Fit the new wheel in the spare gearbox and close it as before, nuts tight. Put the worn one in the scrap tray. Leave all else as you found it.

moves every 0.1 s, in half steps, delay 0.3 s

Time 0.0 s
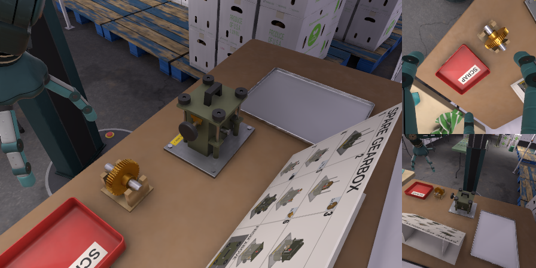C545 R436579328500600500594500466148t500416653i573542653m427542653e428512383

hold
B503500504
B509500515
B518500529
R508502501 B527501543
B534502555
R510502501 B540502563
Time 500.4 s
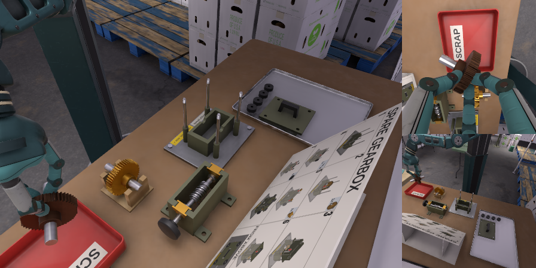C545 R438592309500600500462500592013t500480656i510506652m490506654e438531391

R498502502e500508500
R500514502e500522500
R500530502e500534500
R500540500e500538498
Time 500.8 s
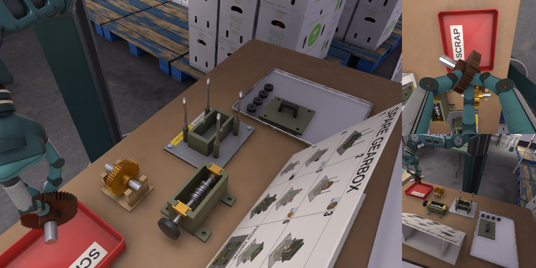C545 R438592309500600500462500592013t500480656i510506652m490506654e438532391

R500542500e500540498
R500536500e500540500
R500530502e500540500
R500528502e500540500
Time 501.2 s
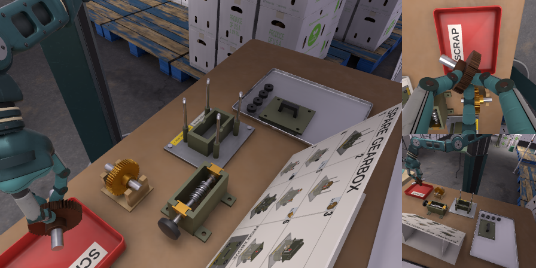C545 R438602309500600500462500592013t500480656i510506652m490506654e438540391

R500530502e500540500
R500530502e500540500
R500526500e500540500
R498514500e500536500
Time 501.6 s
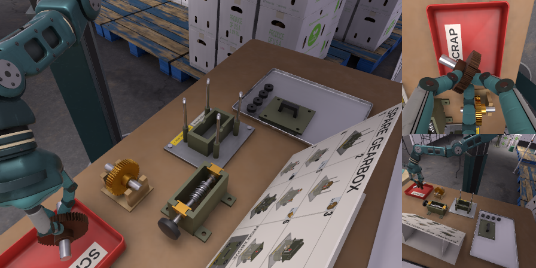C545 R438611309500600500462500592013t500480656i510506652m490506654e438549391

hold
hold
hold
hold
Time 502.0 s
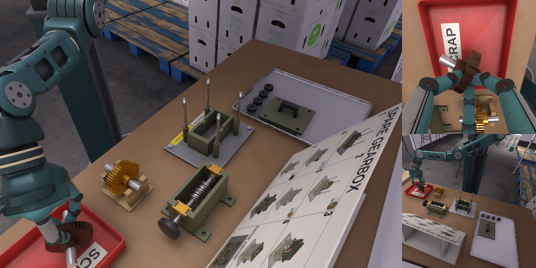C545 R438617309500600500461500592013t500480656i510506652m490506654e438556391

hold
R500498502
R500504502
R500506502
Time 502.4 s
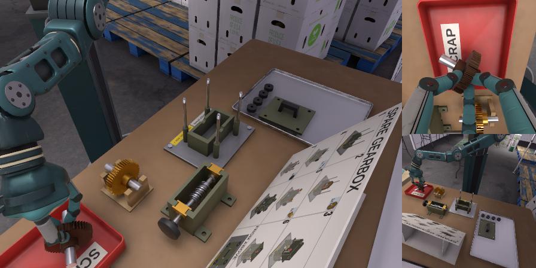C545 R438616309500600500462500592013t500480656i510506652m490506654e438556391

R500504500
hold
hold
hold
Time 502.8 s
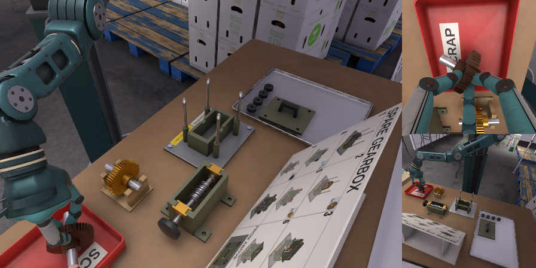C545 R438619309500600500462500592013t500480656i510506652m490506654e438555391

R500492502
R500494502
R500496502
R500498500
hold
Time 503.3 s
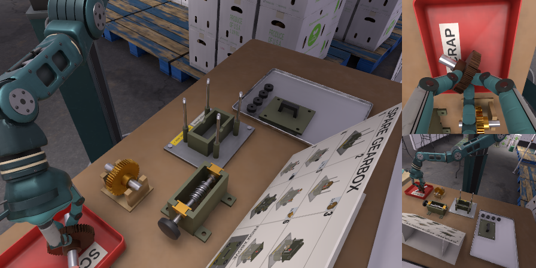C545 R438619309500600500462500592013t500480656i510506652m490506654e438555391

hold
hold
hold
Rt500507496i498499500
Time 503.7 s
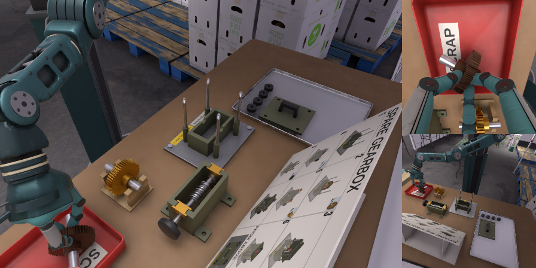C545 R438620309500600500462500592013t500480656i510506652m490506654e438555391

Rt500490497i497498500
Ri496498500
Rt500491496i495497499m509495495
R498510504t500490496i498499499
Rt500482500i499499499
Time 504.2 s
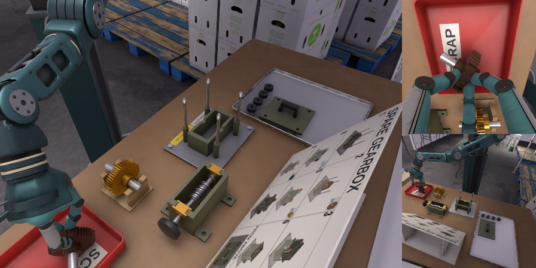C545 R438619309500600499462501592012t500472654i509505653m496502650e438555391

Rt500487501
Rt500494502
Rt500501500
Rt500503500
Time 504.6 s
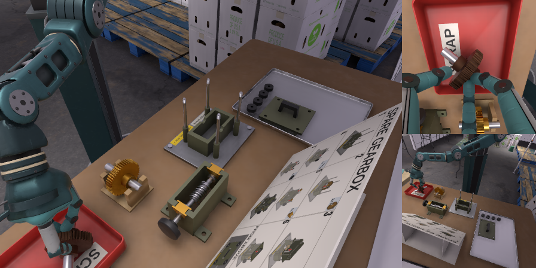C545 R437620309500600500462500592022t500455652i511506654m499501649e438554391

hold
hold
hold
hold
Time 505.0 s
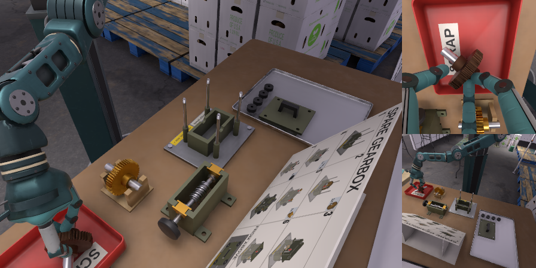C545 R437620309500600500462500592021t500457653i511506654m499500649e438555391

R502502500
hold
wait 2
R498492502
R498484504
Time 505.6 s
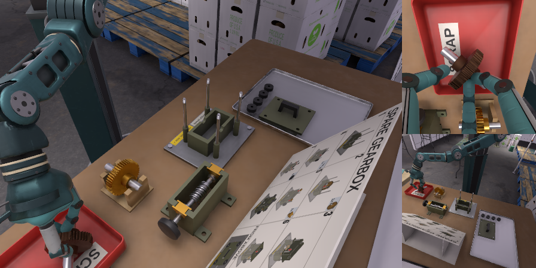C545 R438620309500600500462500592021t500457653i511506654m500500649e438554391

R498478506
R498472504
R498468504
R500466506
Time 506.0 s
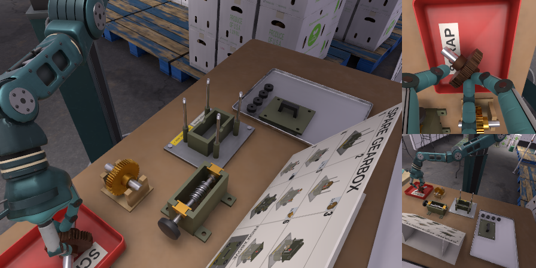C545 R438618310500600500462500592021t500457653i511506654m500500649e438557392

R507470517500492500500
R514476531500484500500
R520486549502478500500
R525492560502472500500
